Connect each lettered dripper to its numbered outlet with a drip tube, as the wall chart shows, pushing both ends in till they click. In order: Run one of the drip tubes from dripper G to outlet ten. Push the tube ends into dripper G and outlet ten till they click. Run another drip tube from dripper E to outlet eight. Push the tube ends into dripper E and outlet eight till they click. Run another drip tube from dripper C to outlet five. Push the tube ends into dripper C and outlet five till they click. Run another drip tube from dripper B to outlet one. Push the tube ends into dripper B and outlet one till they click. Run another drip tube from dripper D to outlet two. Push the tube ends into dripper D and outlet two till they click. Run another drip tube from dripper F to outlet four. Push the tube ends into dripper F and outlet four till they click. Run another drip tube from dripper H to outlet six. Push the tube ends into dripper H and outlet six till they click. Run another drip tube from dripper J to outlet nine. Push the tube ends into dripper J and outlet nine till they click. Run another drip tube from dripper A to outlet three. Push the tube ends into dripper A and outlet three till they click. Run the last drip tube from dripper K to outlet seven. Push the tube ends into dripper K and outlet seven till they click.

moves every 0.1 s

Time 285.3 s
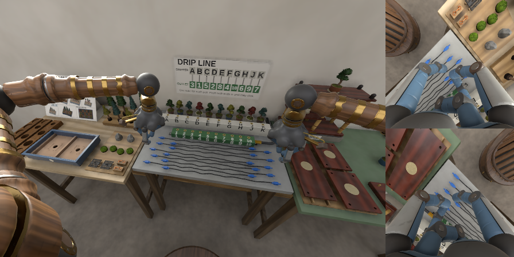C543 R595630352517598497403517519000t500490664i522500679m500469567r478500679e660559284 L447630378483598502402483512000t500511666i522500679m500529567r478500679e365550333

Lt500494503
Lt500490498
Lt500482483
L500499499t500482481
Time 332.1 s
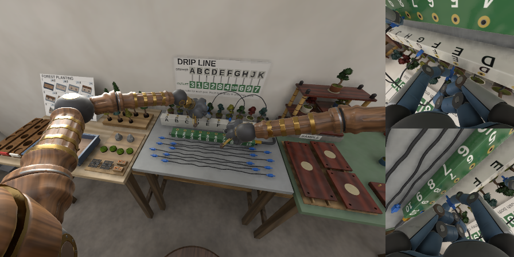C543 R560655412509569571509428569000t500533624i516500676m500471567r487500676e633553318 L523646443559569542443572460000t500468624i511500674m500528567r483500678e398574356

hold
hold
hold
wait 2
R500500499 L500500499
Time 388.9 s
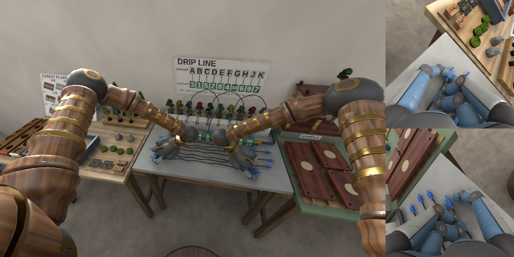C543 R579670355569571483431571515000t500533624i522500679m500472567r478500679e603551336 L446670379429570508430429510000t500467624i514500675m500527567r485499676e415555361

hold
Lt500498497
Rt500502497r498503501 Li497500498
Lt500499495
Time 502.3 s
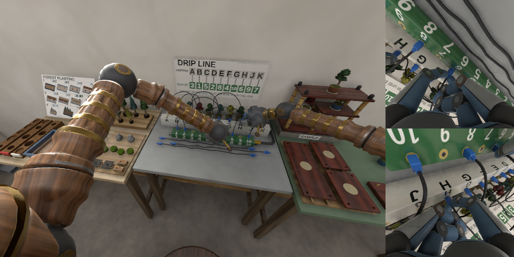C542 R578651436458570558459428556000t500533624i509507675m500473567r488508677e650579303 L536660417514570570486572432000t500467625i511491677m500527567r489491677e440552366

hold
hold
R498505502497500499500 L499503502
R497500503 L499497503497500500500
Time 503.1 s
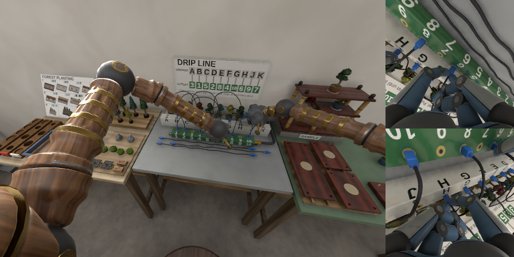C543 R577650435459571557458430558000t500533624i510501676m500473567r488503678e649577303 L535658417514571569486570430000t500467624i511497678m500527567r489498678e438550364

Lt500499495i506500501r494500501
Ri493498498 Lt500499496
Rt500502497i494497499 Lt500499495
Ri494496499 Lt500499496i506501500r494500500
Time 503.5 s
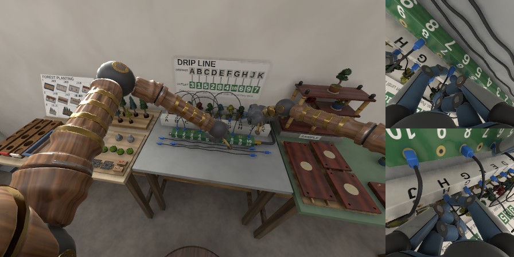C543 R577650435459572556458430558000t500533625i510501677m500473567r488502678e649577302 L535659417514572568486570430000t500467624i516497678m500527567r484497678e438551364

Rt500501495i492494497 Lt500498497i506501500r494501500
Rt500501496i490493495 Li506502500r494502500
Rt500501495i488492493 Lt500498497i503502501r497502501
hold
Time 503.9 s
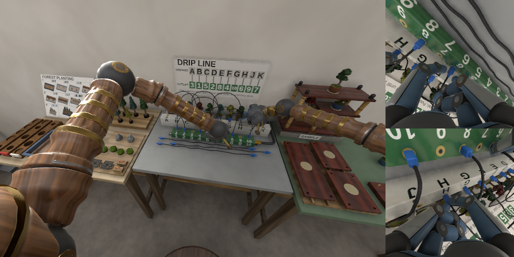C543 R577649435459572556458430558000t500533624i509501677m500473567r487502678e649577303 L535659417514572568486570430000t500467626i522499678m500527567r478499678e438551364

L499500500
hold
Lt500499496
Lt500499495
Lt500499496
hold
Lt500498497
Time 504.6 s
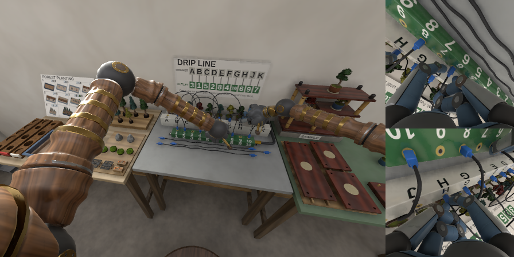C543 R577649435459572556458430558000t500532624i509500677m500473567r487502678e649577303 L535659417514572568486570430000t500467625i523499679m500527567r477499679e438551364

hold
hold
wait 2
Rt500501495i506500501r494500501 Lt500499496
Lt500499495
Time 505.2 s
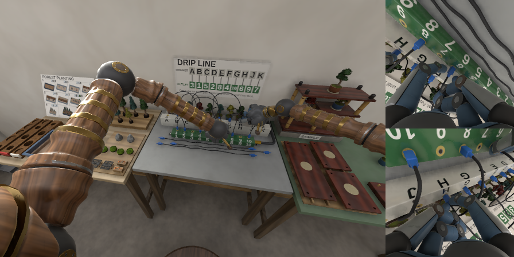C543 R577650435459572556458430558000t500532624i511501677m500473567r485502678e649577303 L535659417514572568486570430000t500467625i523499679m500527567r477499679e438551364

Rt500502496 Lt500499496
Rt500502497i506497500r494499500 L499500499r500501500
Rt500502497i506497500r494499500 Lt500498497r500501500
Rt500502497i506498500r494500500 L499499499r500501500
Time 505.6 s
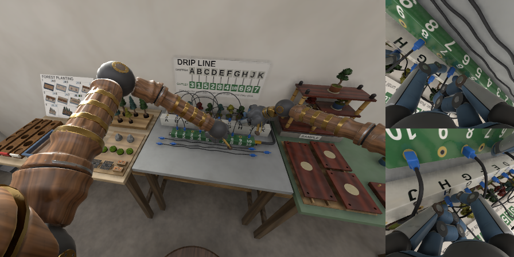C543 R577651435459572556458431559000t500533626i519498678m500473567r478501679e648577302 L535659416514572568486570430000t500467625i523499679m500527567r478500679e438551364

Ri506501500r498500500
Ri503502501r500499500
Rt500501495r501499500 Lr500499500
Lt500499496
Ri499500500 Lt500499495
Rt500502497 Lt500499496
R499498498 L499499498
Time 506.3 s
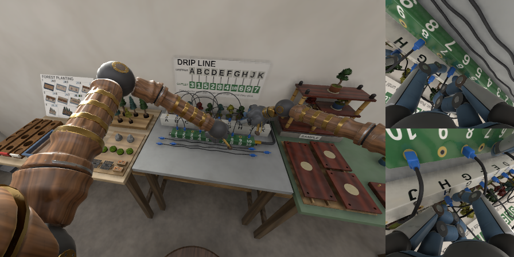C543 R577651435459572556458431559000t500533625i522500678m500473567r477500679e648577302 L535659416514572568486570430000t500467624i523499679m500527567r478500679e438551364

R503494493 L497494493t500498497e501495499
R508488487 L493488486500501500500e495489498
R511481477500499500500 L485480479500503500500e483482496
R513478471498497499500 L477477475498505501500
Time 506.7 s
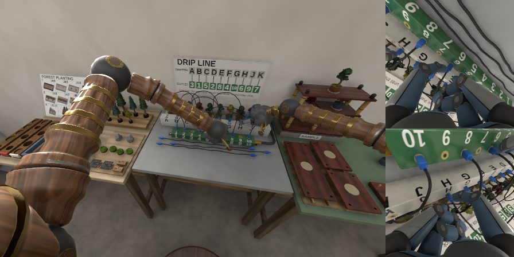C543 R580646429459572556458431558000t500533625i522500678m500473567r477500679e652573297 L532654411515572568485570430000t500467626i523499679m500527567r478500679e434545362

R511480471493494494500t500501496e506481492 L472479479492510503500e457482491
R507485475488491490500t500501495e496473507 L471484485485516505500t500499496e446488488
R503488479486490489500t500501496e489472515 L469488491482518506500t500499495e449487486
R502490480485490488500 L468488494482518507500t500499496e463477484
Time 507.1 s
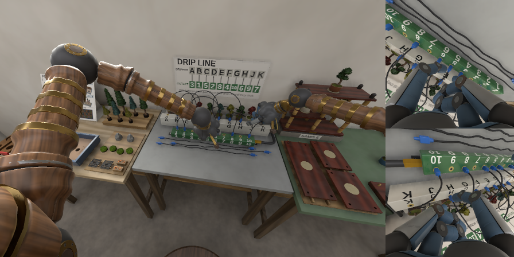C543 R585639418463583541444445562000t500533624i522500678m500473567r477500679e654562295 L520647403522584551466555424000t500467624i523500679m500527567r478500679e414537358

R503492479486491488500t500502497 L469489495484517507500e477475485
R502494480488491488500 L471490495485517508500t500498497e481486489
R500496480488491487500 L469493497486517509500e478508495
R498498481487491486500 L466495498486517510500e479517499
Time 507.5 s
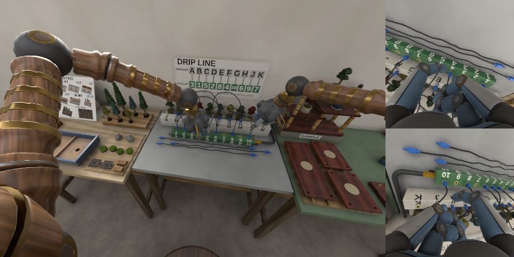C543 R587637409475595521428467561000t500533626i522500678m500473567r477500679e648551301 L507643400520594526441533426000t500467626i523500679m500527567r478500679e403530352

R497499481487491485500 L462498499485518512500e488515501
R496500480488490484500t500501496 L461498500486518514500e498511503
R496503479489490484500t500501495 L462500500487519515500t500499496e505510505
R496505480489490484500t500501496 L462501501488519516500t500499495e511508507
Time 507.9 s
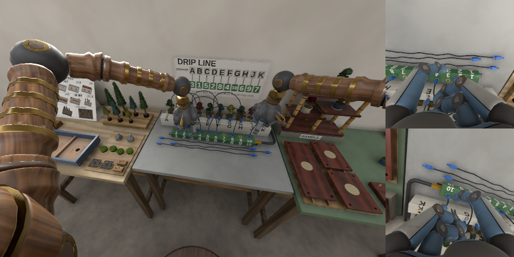C543 R587639399495600502415495553000t500533624i522500678m500473567r477500679e640542309 L490643399505600503419506442000t500467625i523500679m500527567r478500679e400534352

R495507481489490483500 L463503501489519517500t500499496e518506509
R493509482490490482500t500502497 L465505501491519518500e520505509
R492510483491490482500 L466507502493519518500t500498497e524505510
R492512483492491482500 L467509502494518519500e528505511
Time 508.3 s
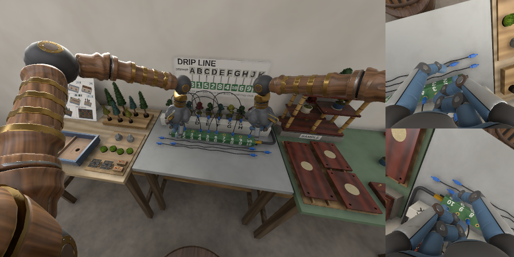C543 R586643391521597489411523539000t500533626i522500678m500473567r477500679e628538318 L474645400480598491408478468000t500467625i523500679m500527567r478500679e406535354

R492513484493491481500 L470511503495518520500e528505510
R492515486493490481500 L473512502496519520500e524515511
R491517487494490481500t500501496 L476514502498519520500e520522511
R490518488494490481500t500501495 L480517501500519520500t500499496
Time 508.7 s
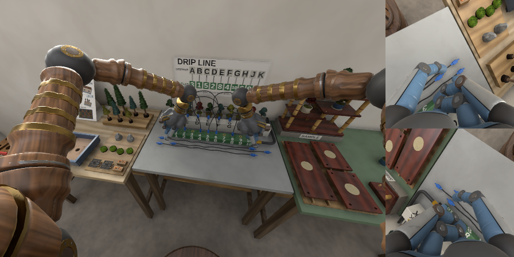C543 R584649385548587485417550523000t500533625i522500678m500473567r477500679e613538328 L460650401452587495413452496000t500467625i523500679m500527567r478500679e414539358

R490520490495491482500t500501496 L484519500501518520500t500499495
R490523492496492483500 L488521499502515519500t500499496
R490524493497494486500t500502497 L493522498502511515500
R491522496499497492500e474522514 L498521499t500498497
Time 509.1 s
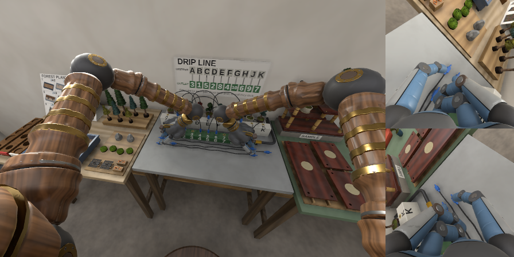C543 R580658382569571487429570510000t500533625i522500678m500473567r477500679e598547337 L454659402432572509429431512000t500467625i523500679m500527567r478500679e425545361

R494516497 L501516499
R497507498
L501501498
Rt500501496
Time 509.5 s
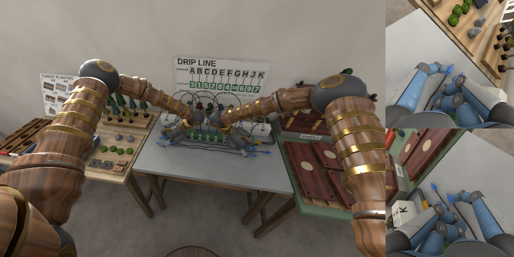C543 R579663381571569487431572509000t500533625i522500678m500473567r477500679e595550339 L454663402430571510430430513000t500467625i523500679m500527567r478500679e427549362

R500500499t500501495 Lt500499496
R500500499t500501496 Lt500499495
Lt500499496
R501499499t500502497 L501499499
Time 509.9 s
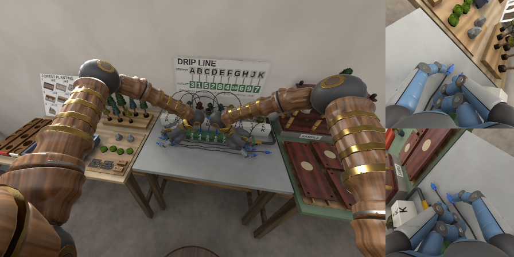C543 R579663381571570488431572509000t500533625i522500678m500473567r477500679e595550339 L454663402430571510430430513000t500467625i523500679m500527567r478500679e427549362

Lt500498497
R501500499
hold
hold
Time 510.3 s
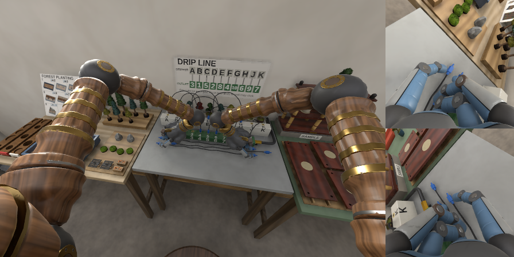C543 R579663382571570488431572509000t500533625i522500678m500473567r477500679e595550339 L455663402430571510430430513000t500467625i523500679m500527567r478500679e427549362

R501500499t500501496
R509506498t500501495 L498500500t500499496
R516512497501500501500t500501496 L496502501t500499495
R513512497 L495504501t500499496
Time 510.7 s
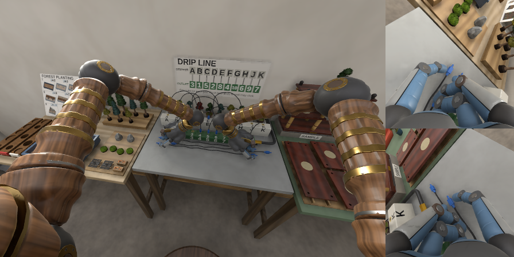C543 R584666381570570488430571510000t500533625i522500678m500473567r477500679e598552338 L453664402430571510430430513000t500467624i523500679m500527567r478500679e427549362

R505508497t500502497 L495503501
R500504494500501500500 L494503502t500498497
R499501491500503499500 L494503502
R499500492500503500500 L495503501
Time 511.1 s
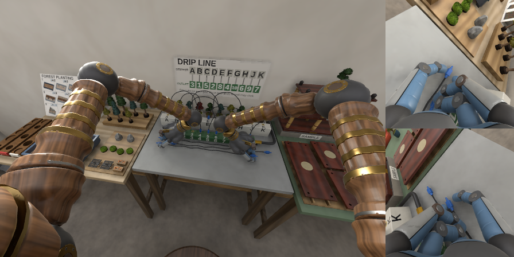C543 R584668379570570486431571512000t500533625i522500678m500473567r477500679e599554338 L451666403430571510430430513000t500467626i523500679m500527567r478500679e426551362

R499500496 L495503501501501500500
R500501500t500501496 L497506501
R501502503t500501495 L499508500t500499496
R501503503t500501496 L500508499t500499495
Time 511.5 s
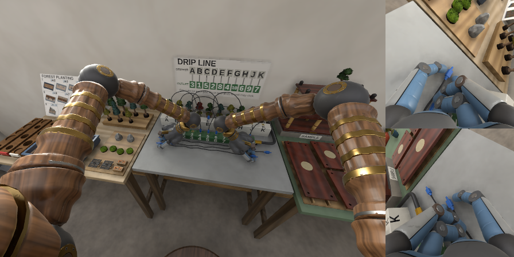C543 R584669379570570485431571512000t500533624i522500678m500473567r477500679e599555338 L450669404430571511430430513000t500467625i523500679m500527567r478500679e425553363

R500504501 L500506499t500499496
Rt500502497
Lt500498497
Rr500502500 Lr499498501
Li500498500r498497501
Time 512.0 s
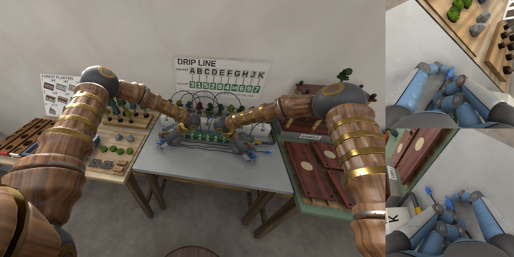C543 R584670380570570486431571512000t500533626i522500678m500473567r478499679e599556339 L450670404430571511430430513000t500467626i522501679m500527567r478501679e425554363

Rr501503501 Li500497500r498496501
Rt500501496r501504501 Li500496500r497495501
Rt500501495r501505501 Lt500499496i494497500r506496500
Rt500501496r500505500 Lt500499495i489498495r510498496
R501501499500500500500r499506499 Lt500499496i491499495
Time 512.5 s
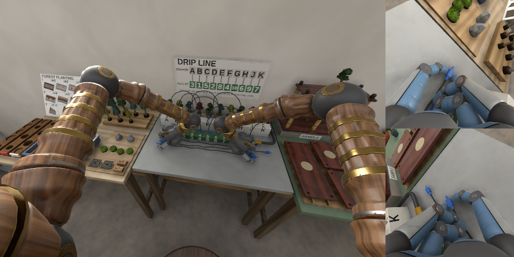C543 R584670380570570486431571512000t500533624i522500678m500473567r478500680e599555339 L450670404430571511430429513000t500467624i518500678m500527567r482500678e425554363

Rt500502497r498506499 Li498499498r503498498
Rr497507499 Lt500498497i502499502r498497501
L501499498r497496502
Rr497506501 Li503499502r496497502
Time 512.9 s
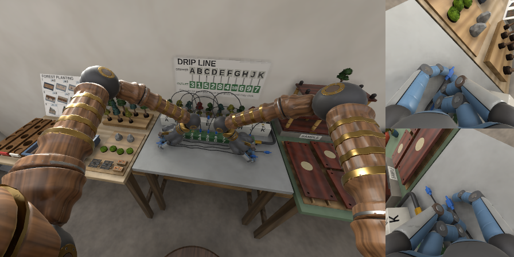C543 R584670380570570486431571512000t500533626i522500678m500473567r478501677e599556339 L450670404430571511430429513000t500467625i516499677m500527567r484500677e425554363

Rr497505502 Lt500499496i503499502r497497502
Rt500501496r500504501 Li504499502r496497502
Rt500501495r503503501 Lt500499495i504498503r495497503
Rt500501496r504503500 Li505498503r494497503
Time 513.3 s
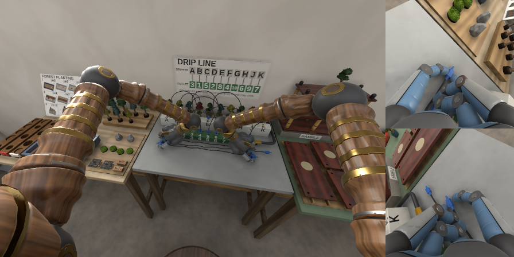C543 R584670380570570486431571512000t500533624i522500678m500473567r478501678e599556339 L450670404430571511430429513000t500467624i517500678m500527567r484500677e425554363

Rr504502500 Lt500499496i506498503r493497504
R500501498t500502497r502502501
Ri494500500r502501501
Ri490500496r506501500
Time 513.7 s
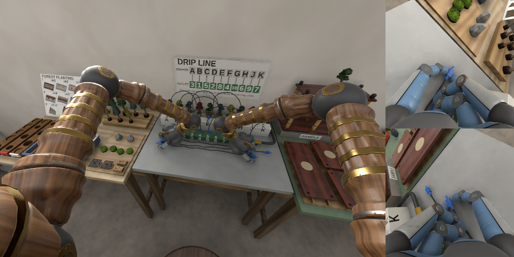C543 R584670380570570486431571512000t500533626i521500679m500473567r481499679e599556339 L450670404430571511430429513000t500468625i519500679m500527567r482500679e425554363

Ri489500495r512501494
Ri489500494
Rt500501496i489500494
Rt500501495i489500493r508501495
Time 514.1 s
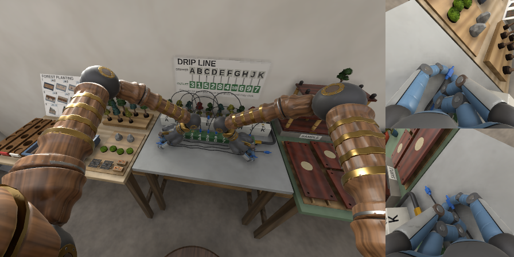C543 R584670380570570486431571512000t500533625i514500676m500473567r486499677e599556339 L450670404430571511430429513000t500468624i519500679m500527567r482500679e425554363

Rt500501496
Rt500501497
Ri491500495
Ri492500495r510501495
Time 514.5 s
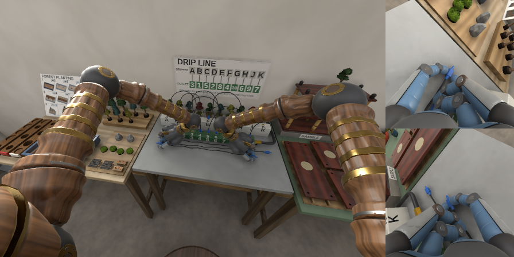C543 R584670380570570486431571512000t500533624i513500675m500473567r485499677e599556339 L450670404430571511430429513000t500468624i519500679m500527567r482500679e425554363

Rt500501495
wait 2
L499500499
hold
Li502498501r496497502
L500500499i500498500r498497501
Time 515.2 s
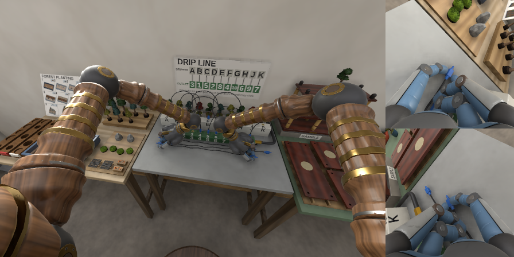C543 R584670380570570486431571512000t500532624i513500675m500473567r485499677e599556339 L450670404430571511430429513000t500468624i520499679m500527567r482499679e425553363

Li499498500
Lt500498497i497499499r501498500
Li494501500r506501499
Lt500498497i488502494r512501493
Li490501494r511501494
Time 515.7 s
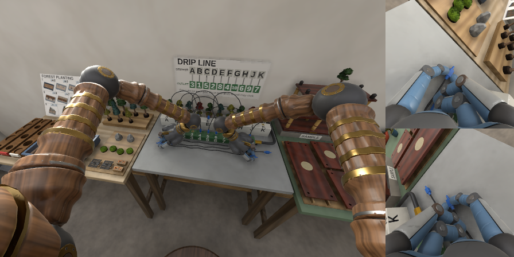C543 R584670379570570486431571512000t500532624i513500675m500473567r485499677e599556338 L450670404430571511430430513000t500467626i514500678m500527567r486500677e425554363

hold
hold
Lt500499495
hold
Lt500499496
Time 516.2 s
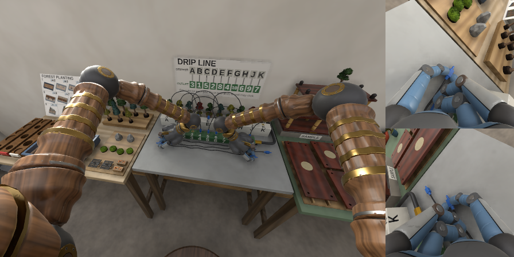C543 R584670379570570486431571512000t500532624i513500675m500473567r485499678e599556338 L450670404431571511430430513000t500467624i515500677m500527567r486500677e425554363

hold
hold
R500495499 L500495499
R500489499 L500490499
R500481499 L500484499
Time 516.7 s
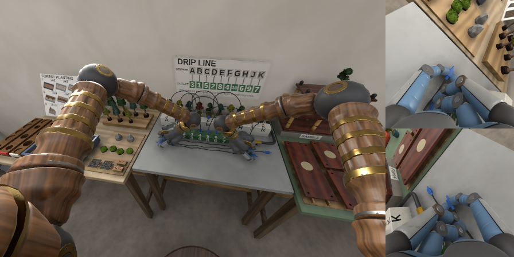C543 R584667379570570486431571512000t500532624i513500675m500473567r485500678e599554338 L450667404431571511430430513000t500467624i515500677m500527567r486500677e424552362

R500474499 L501477500500499500500
R499462502501501504500e509475492 L504465501499498497500e495479496
R499451506502502508500e515465487 L508455502499496493500e490471492
R499442513503506512500e519466483 L512448506499488490500e489475492
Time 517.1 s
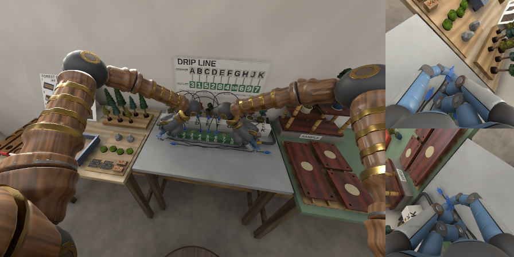C543 R583650381564576486426565515000t500532624i513500675m500473567r485500678e604542334 L453651405435576507425435510000t500467624i515500677m500527567r486500677e421542360

R500439521503510514500e519472483 L515447510499480488500e492483494
R503440530504512515500e514479486 L516448514500477488500e495488496
R504444536505512515500e509486490 L517451516501476488500e498491497
R504448539505512514500e505493495 L515454519502476487500e500493497
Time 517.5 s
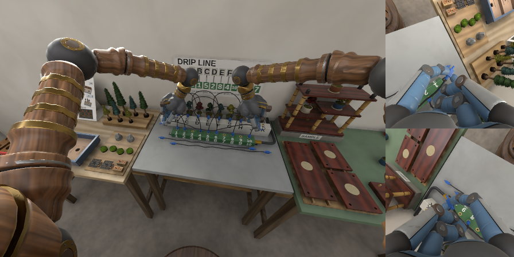C543 R583625395542589483417546532000t500532624i513500675m500473567r485500678e611531327 L461629411451587489415450482000t500467625i514500677m500527567r486500677e417534357

R505451541506512514500e500498499 L513456521503476487500e500495499
R507456544507512514500e496503503 L509461522505475487500e499498499
R509460546509512514500e492507507 L506465524506475488500e497499499
R509467546510512514500e490511509 L504471524507475488500e496499499
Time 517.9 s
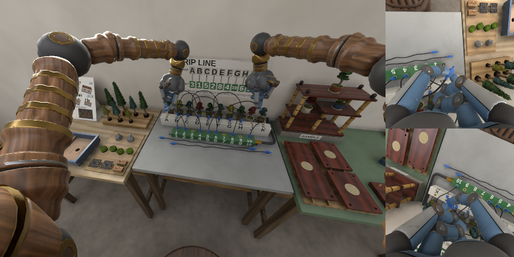C543 R585606415519597487417523551000t500532624i513500675m500473567r485500678e610530327 L465613421474595482421469447000t500467624i514500677m500527567r486500677e415531355

R510474544510512514500e489514511 L507476522509475489500
R511482541511512513500e491516510 L519482518509474492500
R512488536512513512500e496515507 L535488513507474494500
R513495529512513512500e504514502 L551495508504476497500
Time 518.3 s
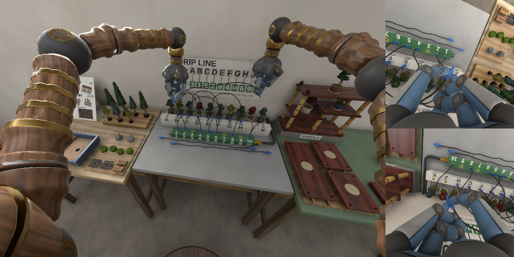C543 R589599433499600500427499568000t500532624i513500675m500473567r485500678e608534330 L477607429492599486445484418000t500467625i514500677m500527567r486500677e417529355

R512499521512512511500 L561498502502477499500
R511501512512511510500 L566500496501479500500
R509502504512509508500 L566500493501481500500e552511508
R507503499511508507500 L564503490501484500500e552510505
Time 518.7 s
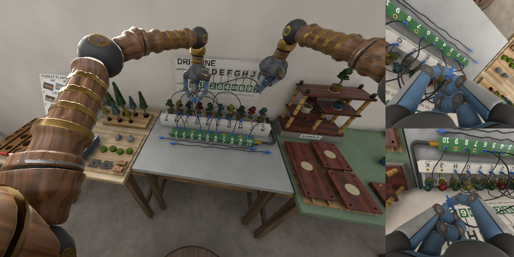C543 R592600439486598517439478576000t500532624i513500675m500473567r485500678e618536324 L506607427496599485473484405000t500467624i514500677m500527567r486500677e436532359

R505506497510506508500 L562505488502488499500e549512504
R505512495510503508500 L560511486506494498500e538508501
R505517494510501507500 L559515484510499497500e527503499
R505520492509500507500 L557518481515500497500e518497497
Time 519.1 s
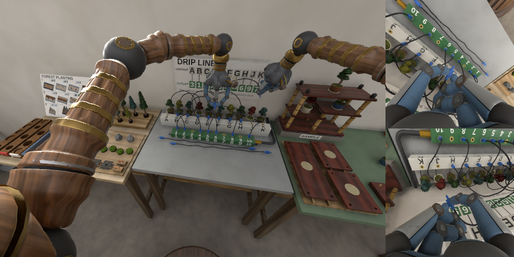C543 R595605438478592531446461574000t500532624i513500675m500473567r485500678e632539314 L533613422498600494481494402000t500467624i514500677m500527567r486501677e452534359

R504523490509500507500 L556521478518500496500e513493495
R503526488510500507500 L553525475520501495500e512496497
R502530487510500507500 L550529474521501495500e512504499
R502535487510500508500 L548533472523501494500e519505499
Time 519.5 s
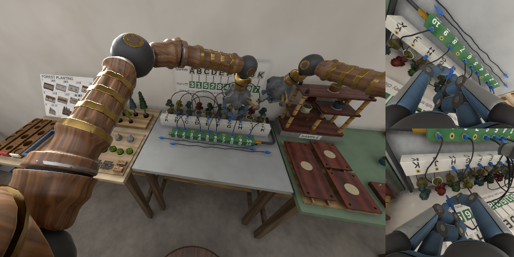C543 R596617434469584544450446568000t500532624i513500675m500473567r485500678e645548304 L556625413504597524482524405000t500467624i514500677m500527567r486501677e458532358

R501538487511500508500 L545536472524501494500e527502495
R501539487512500509500 L534538475525501494500e532500493
R501538487512500509500 L523538478526501495500e532504493
R499535491509500506500 L511536485525501495500e527515497
